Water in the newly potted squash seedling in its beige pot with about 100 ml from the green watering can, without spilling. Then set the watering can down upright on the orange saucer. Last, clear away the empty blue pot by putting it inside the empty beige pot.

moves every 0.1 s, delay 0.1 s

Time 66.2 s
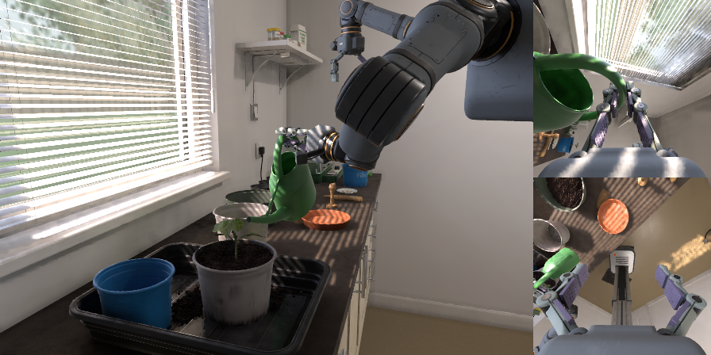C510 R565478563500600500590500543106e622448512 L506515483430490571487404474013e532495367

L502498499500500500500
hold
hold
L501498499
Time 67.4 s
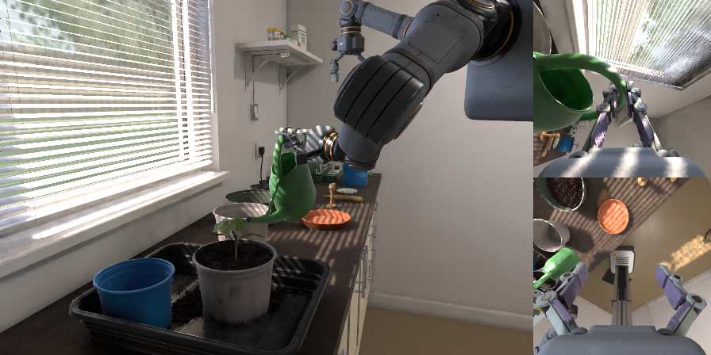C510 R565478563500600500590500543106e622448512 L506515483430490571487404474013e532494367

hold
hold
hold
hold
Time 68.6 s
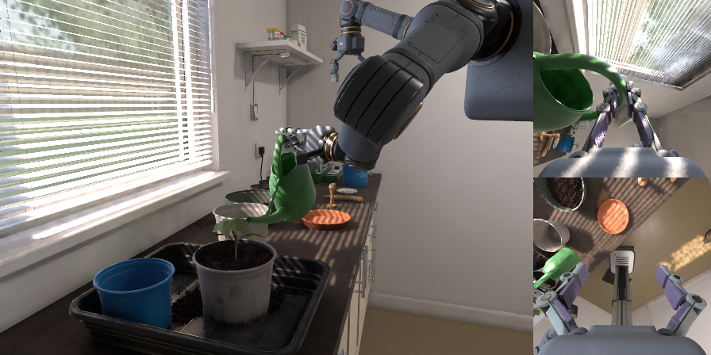C510 R565478563500600500590500543106e622448512 L506515483430490571487404474013e532494367

hold
hold
hold
L503498500500500501500
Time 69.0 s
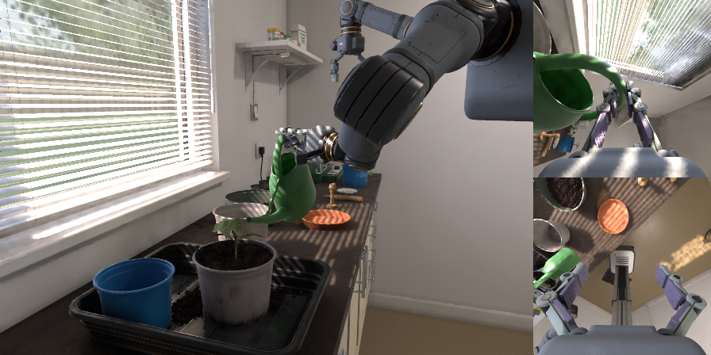C510 R565478563500600500590500543106e622448512 L506515483430490571487404474013e532494367

L505499502499501501500
L507500504497501502500
L511502507496502502500
L514503510494502503500
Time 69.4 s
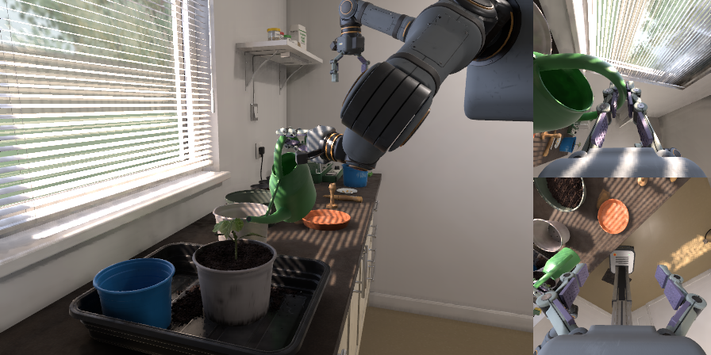C510 R565478563500600500590500543106e622448512 L507516484430491571488404476013e534497366

L517505513494503504500
L519506515493503505500
L520508516493504505500
L520508517493504505500
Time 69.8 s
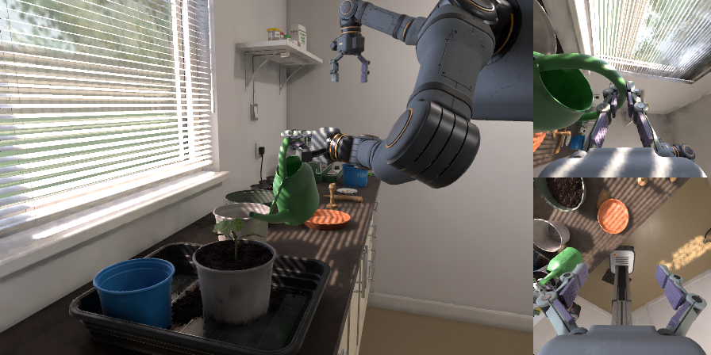C510 R565478563500600500590500543106e622448512 L511517487432493573491402483013e551510365

L520509517493505505500
L520509516493505506500
L520510515493505506500
L520510514493505507500
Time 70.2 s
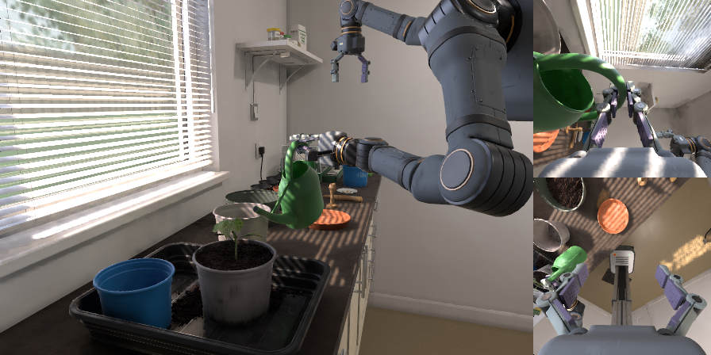C510 R565478563500600500590500543106e622448512 L516521493435495576497400491013e571521370

L521511514494505506500
L521511514494505507500
L521511514494505506500
L519511512495504506500
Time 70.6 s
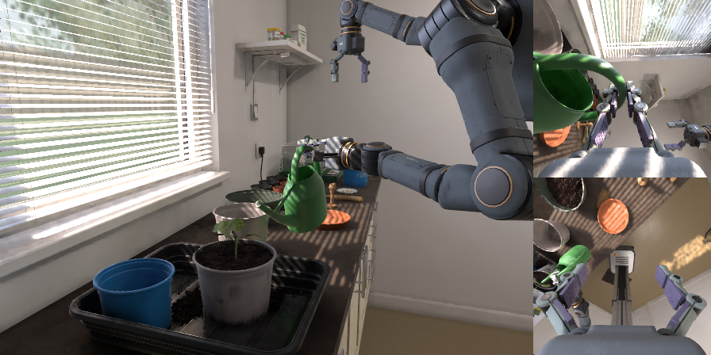C510 R565478563500600500590500543106e622448511 L523525498439497579505400499013e589526378

L516509510496504505500
L512507508497503504500
L509506505498503503500
hold
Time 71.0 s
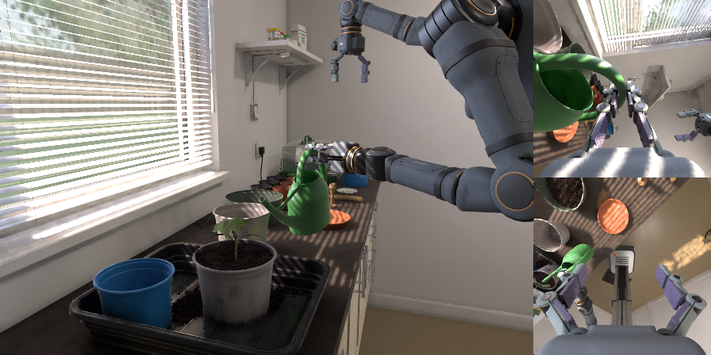C510 R565478563500600500590500543106e622448511 L527528502442497581509401503013e596527382

L504501500
hold
L503499499499500501500
hold
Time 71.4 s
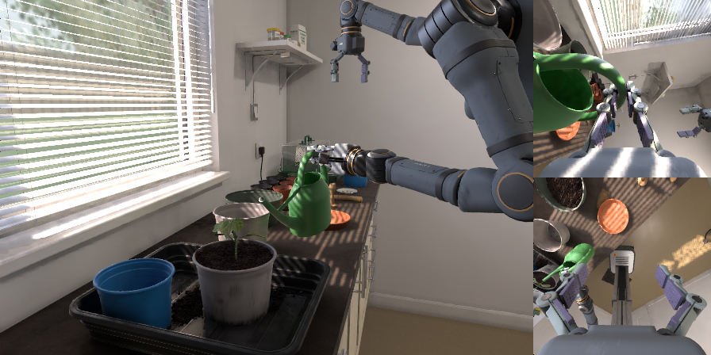C510 R565478563500600500590500543106e622448511 L528529502443497582511401504013e597527382

hold
hold
hold
L501499499
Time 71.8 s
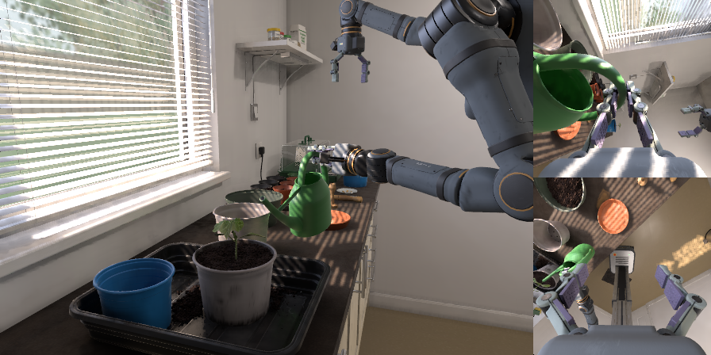C510 R565478563500600500590500543106e622448511 L528529503443498582511401505013e597527383

hold
hold
hold
hold
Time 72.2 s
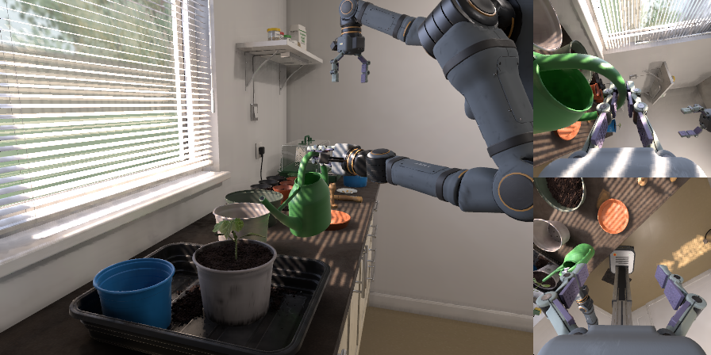C510 R565478563500600500590500543106e622448511 L528529503443498582511401505013e597527383

hold
hold
L502499498
hold
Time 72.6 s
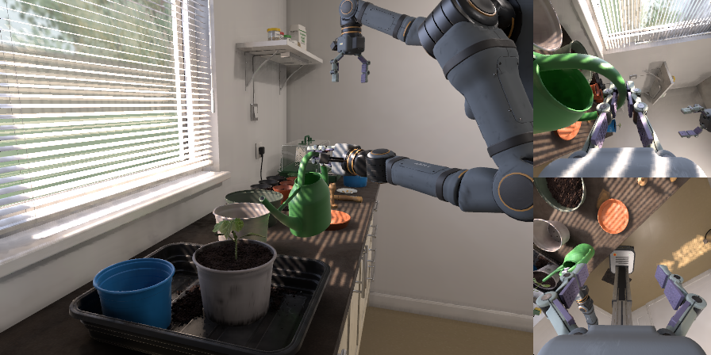C510 R565478563500600500590500543106e622448511 L528529503443498582511401505013e597527383

hold
L502499499
hold
hold
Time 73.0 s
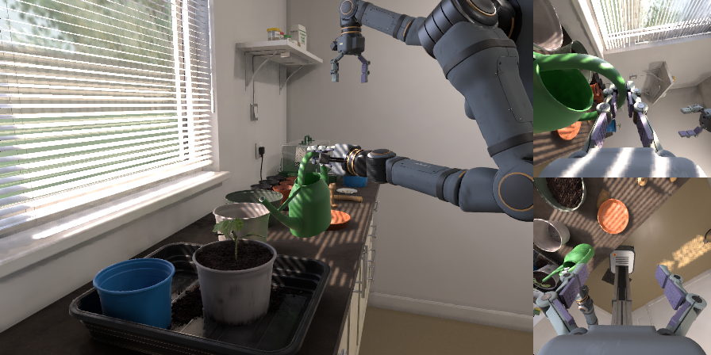C510 R565478563500600500590500543106e622448511 L528529502443498582511401505013e597527382

hold
hold
hold
hold
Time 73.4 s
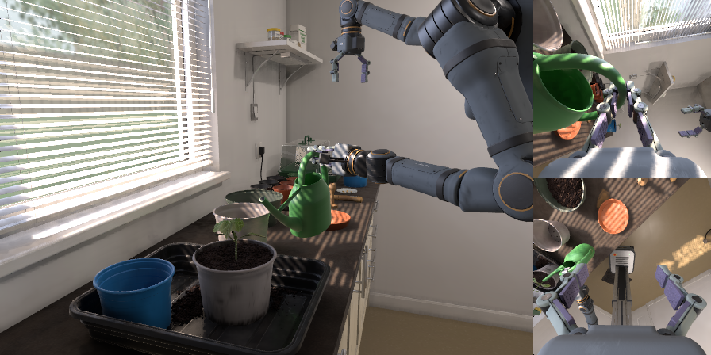C510 R565478563500600500590500543106e622448511 L528529502443498582511401505013e597527383

hold
hold
hold
hold
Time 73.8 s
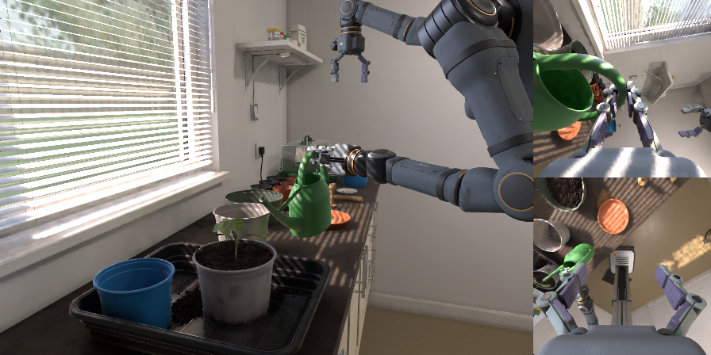C510 R565478563500600500590500543106e622448511 L528529502443498582511401505013e597527382

hold
hold
hold
hold
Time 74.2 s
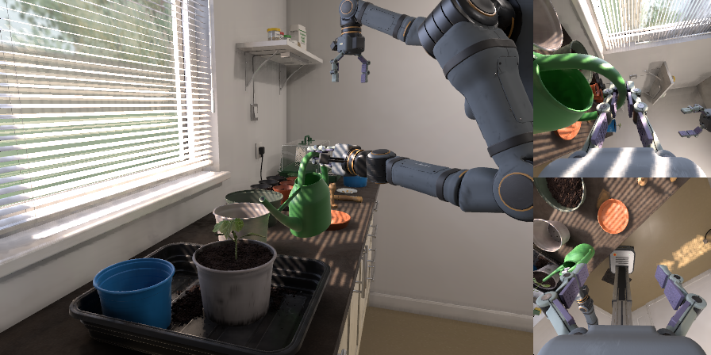C510 R565478563500600500590500543106e622448511 L528529502443498582511401505013e597527382

hold
hold
hold
hold
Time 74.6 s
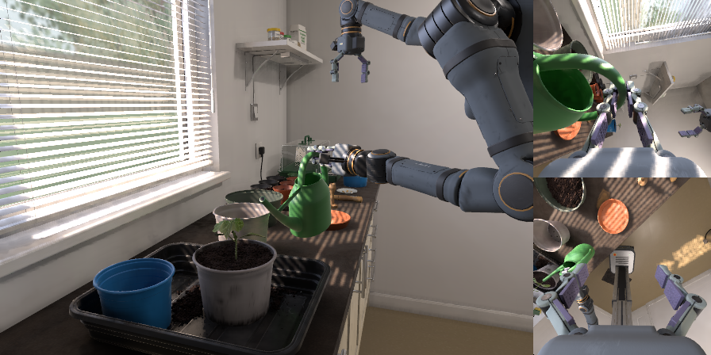C510 R565478563500600500590500543106e622448511 L528529502443498582511401505013e597527382

hold
hold
hold
hold
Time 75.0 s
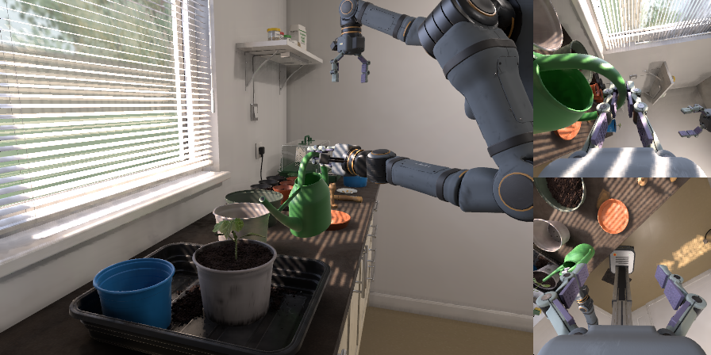C510 R565478563500600500590500543106e622448511 L528529502443498582511401505013e597527382

hold
hold
hold
hold
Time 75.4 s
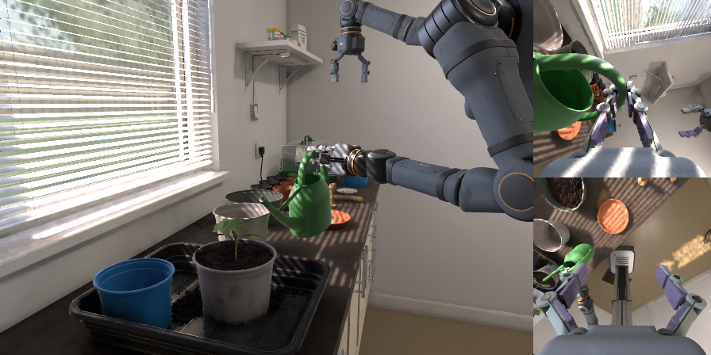C510 R565478563500600500590500543106e622448511 L528529502443498582511401505013e597527382

hold
hold
hold
hold
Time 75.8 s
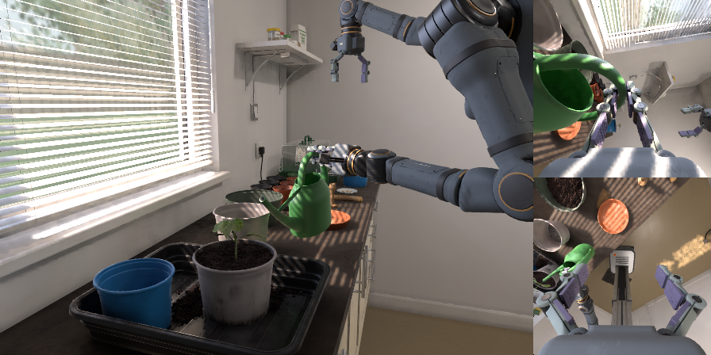C510 R565478563500600500590500543106e622448511 L528529502443498582511401505013e597527382

hold
hold
hold
hold
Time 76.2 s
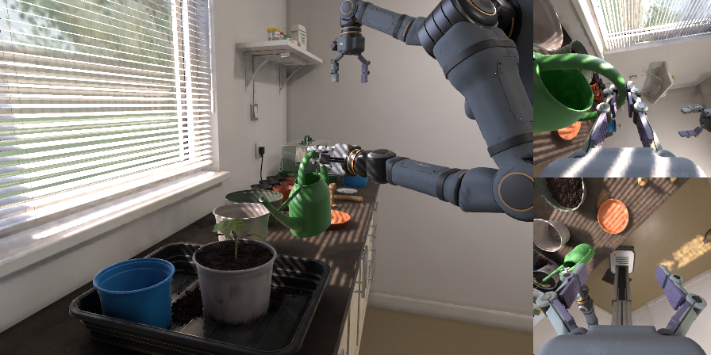C510 R565478563500600500590500543106e622448511 L528529502443498582511401505013e597527382

hold
hold
hold
hold
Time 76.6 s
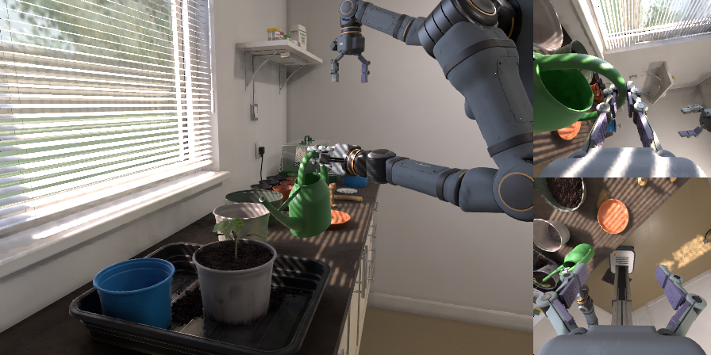C510 R565478563500600500590500543106e622448511 L528529502443498582511401505013e597527382

hold
hold
hold
hold
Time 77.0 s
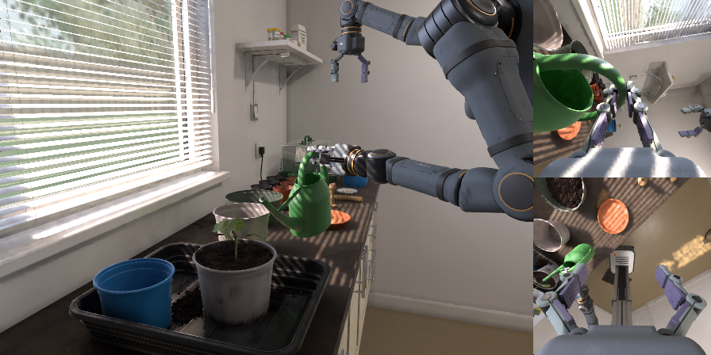C510 R565478563500600500590500543106e622448511 L528529502443498582511401505013e597527382

hold
hold
hold
hold
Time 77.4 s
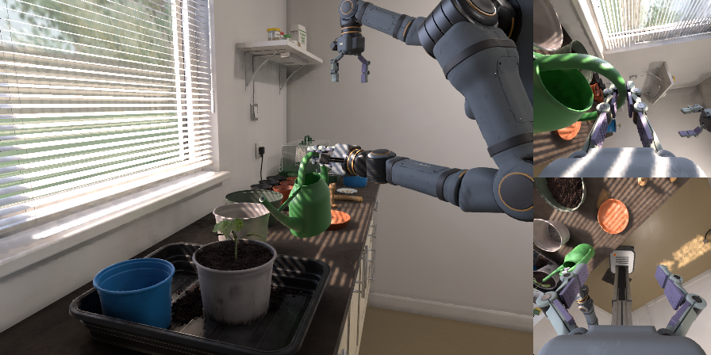C510 R565478563500600500590500543106e622448511 L528529502443498582511401505013e597527382

hold
hold
hold
hold
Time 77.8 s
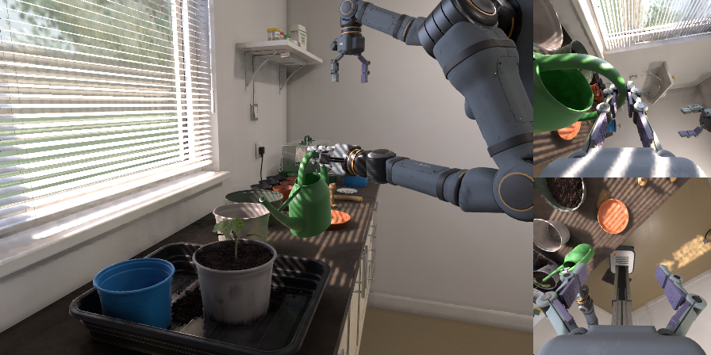C510 R565478563500600500590500543106e622448511 L528529502443498582511401505013e597527382

hold
hold
hold
hold
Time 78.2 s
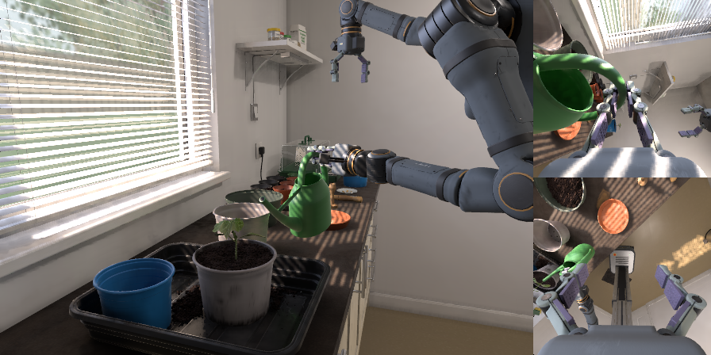C510 R565478563500600500590500543106e622448511 L528529502443498582511401505013e597527382

hold
hold
hold
hold
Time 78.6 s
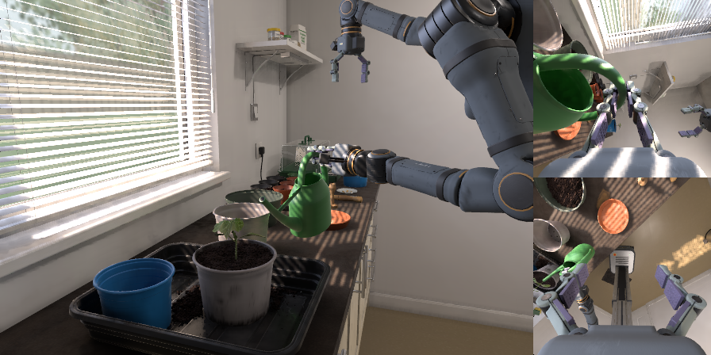C510 R565478563500600500590500543106e622448511 L528529502443498582511401505013e597527382

hold
hold
hold
hold
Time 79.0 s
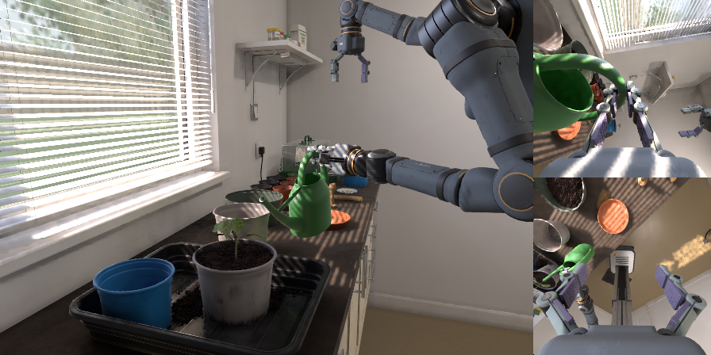C510 R565478563500600500590500543106e622448511 L528529502443498582511401505013e597527382

hold
hold
hold
hold
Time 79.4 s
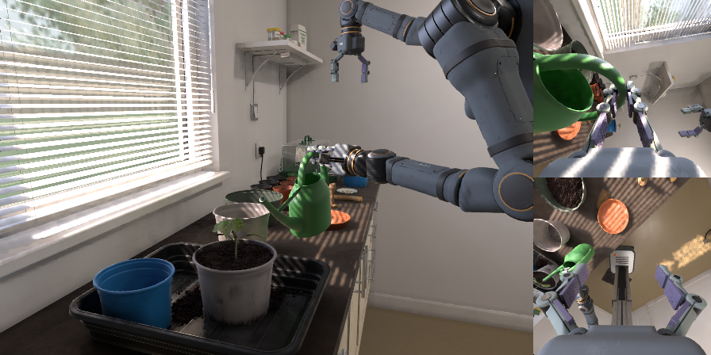C510 R565478563500600500590500543106e622448511 L528529502443498582511401505013e597527382

hold
hold
hold
hold
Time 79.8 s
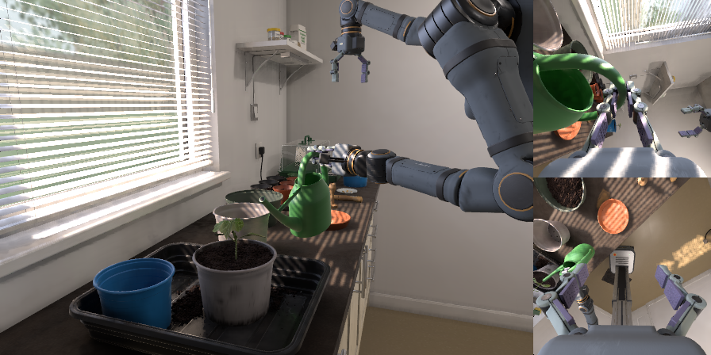C510 R565478563500600500590500543106e622448511 L528529502443498582511401505013e597527382

hold
hold
hold
hold
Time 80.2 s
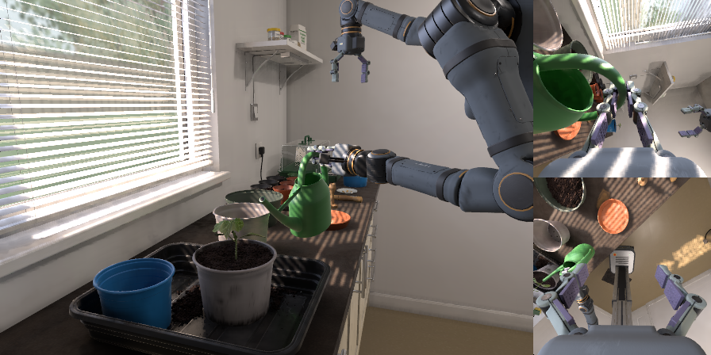C510 R565478563500600500590500543106e622448511 L528529502443498582511401505013e597527382

hold
hold
hold
hold
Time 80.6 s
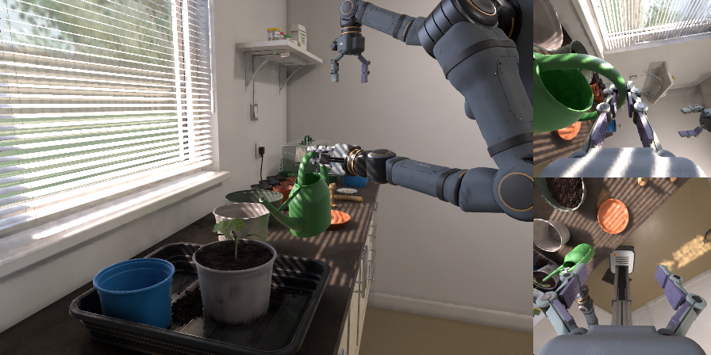C510 R565478563500600500590500543106e622448511 L528529502443498582511401505013e597527382

hold
hold
hold
hold
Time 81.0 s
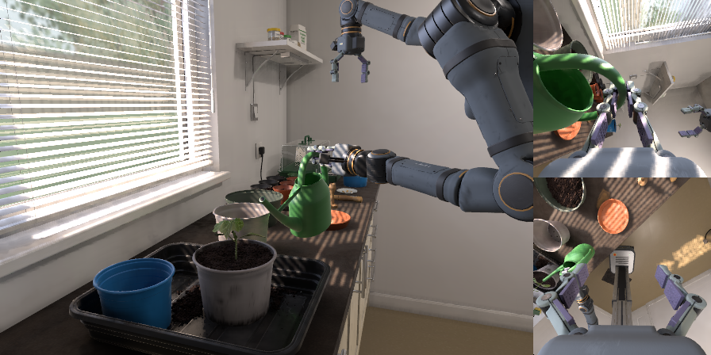C510 R565478563500600500590500543106e622448511 L528529502443498582511401505013e597527382

hold
hold
hold
hold
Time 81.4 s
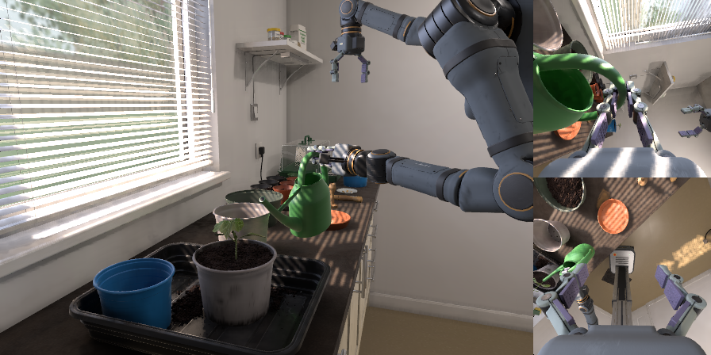C510 R565478563500600500590500543106e622448511 L528529502443498582511401505013e597527382

hold
hold
hold
hold
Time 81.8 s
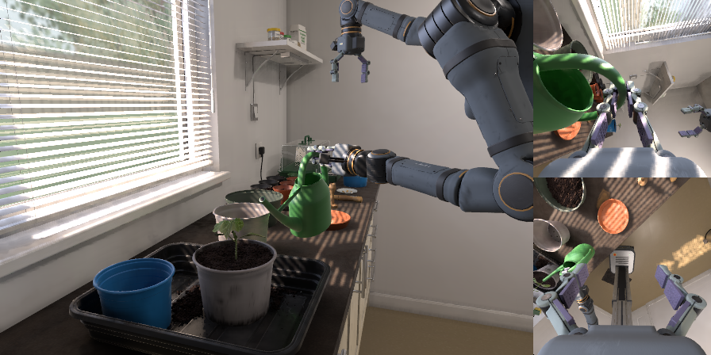C510 R565478563500600500590500543106e622448511 L528529502443498582511401505013e597527382

hold
hold
hold
hold
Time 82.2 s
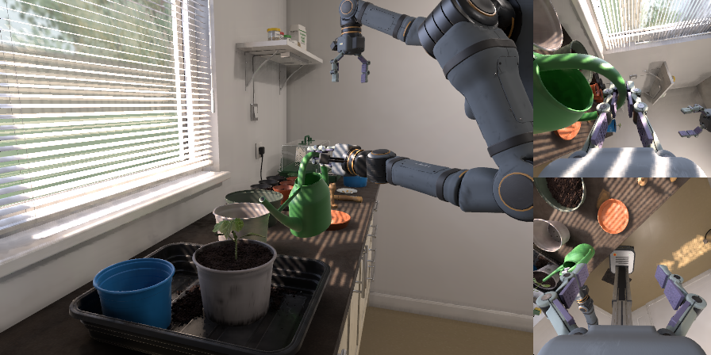C510 R565478563500600500590500543106e622448511 L528529502443498582511401505013e597527382

hold
hold
hold
hold
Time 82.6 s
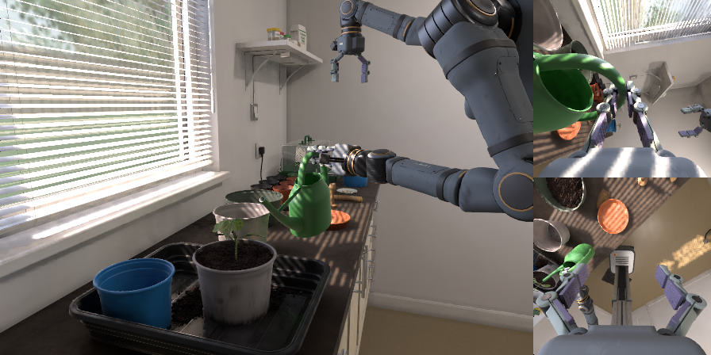C510 R565478563500600500590500543106e622448511 L528529502443498582511401505013e597527382

hold
hold
hold
hold
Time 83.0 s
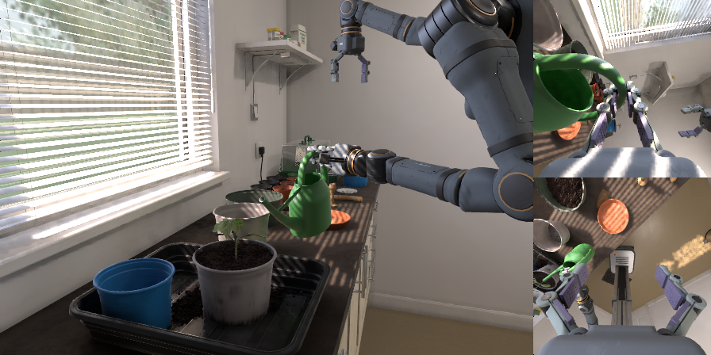C510 R565478563500600500590500543106e622448511 L528529502443498582511401505013e597527382

hold
hold
hold
hold
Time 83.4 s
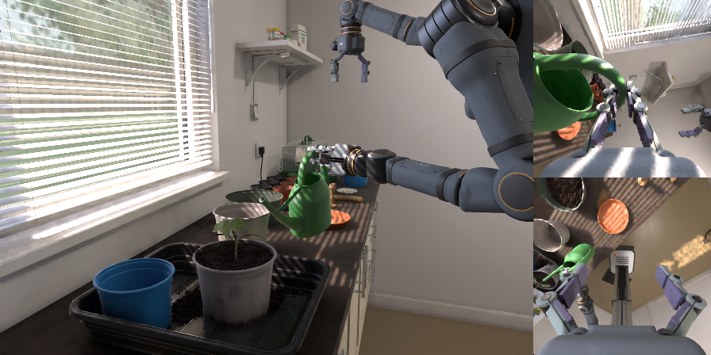C510 R565478563500600500590500543106e622448511 L528529502443498582511401505013e597527382

hold
hold
hold
hold
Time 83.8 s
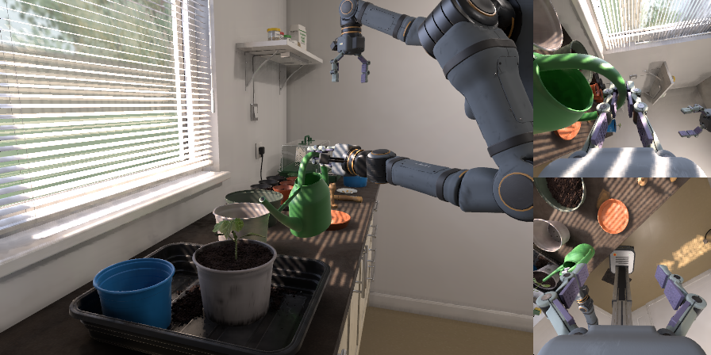C510 R565478563500600500590500543106e622448511 L528529502443498582511401505013e597527382

hold
hold
hold
hold
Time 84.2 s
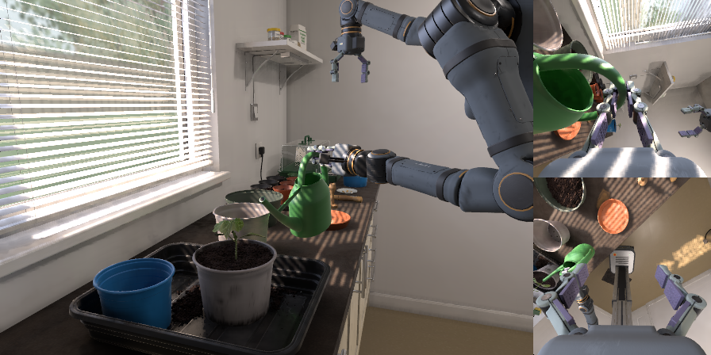C510 R565478563500600500590500543106e622448511 L528529502443498582511401505013e597527382

hold
hold
hold
hold
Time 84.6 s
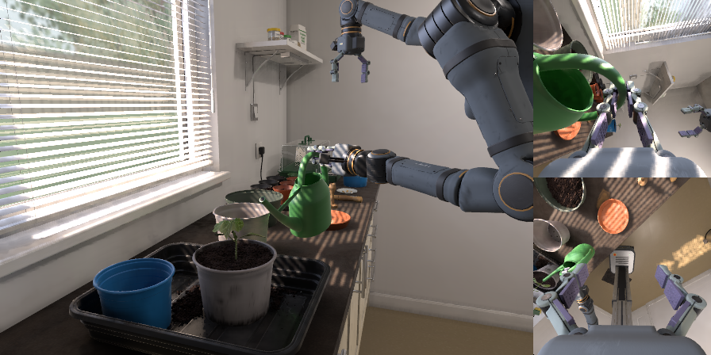C510 R565478563500600500590500543106e622448511 L528529502443498582511401505013e597527382

hold
hold
hold
hold
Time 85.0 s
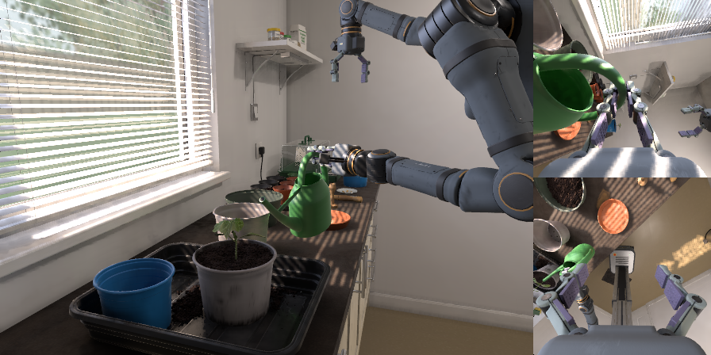C510 R565478563500600500590500543106e622448511 L528529502443498582511401505013e597527382

hold
hold
hold
hold
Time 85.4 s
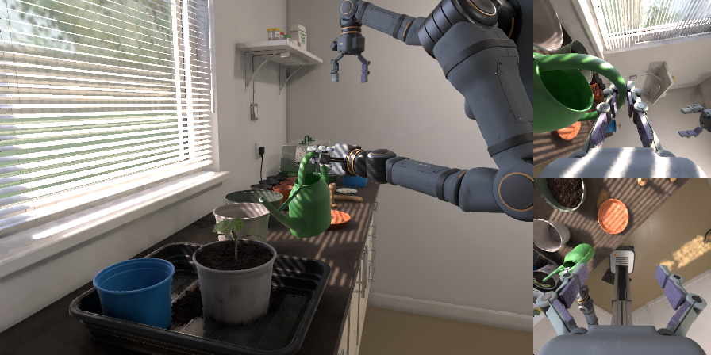C510 R565478563500600500590500543106e622448511 L528529502443498582511401505013e597527382

hold
hold
hold
hold
